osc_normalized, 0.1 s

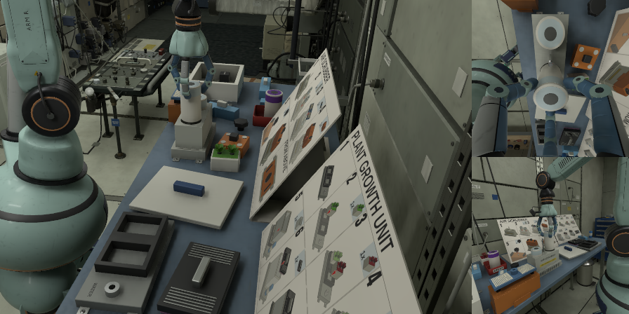R 277 -67 181, 0 0 -100, 39 -92 1, 46, tips 0 -30 146, 27 16 146, -26 15 146. Base. Camera -132 -975 573, 45 74 -51, 87 -50 3

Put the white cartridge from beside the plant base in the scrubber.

[0.000, 0.000, -0.012, 0.000, 0.000, 0.000, 0.57, 0.000, 0.000, 0.000, 0.000, 0.000, 0.000, 0.000, 0.000, 0.000, 0.000, 0.000, 0.000]
